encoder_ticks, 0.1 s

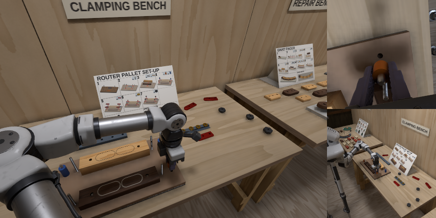R joints -38 101 88 127 80 85 -1, 586 -166 77, 1 0 -100, -100 -4 -1, 23. Torso joints 555. Base. Head -18 36. Camera 253 -28 583, 77 -26 -58, -32 -95 0
1610,3201,3052,3493,2961,3011,2041,23,555,0,0,2048,1838,2453

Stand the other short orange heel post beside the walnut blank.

1623,3197,3063,3491,2971,3004,2031,0,555,0,0,2048,1838,2453
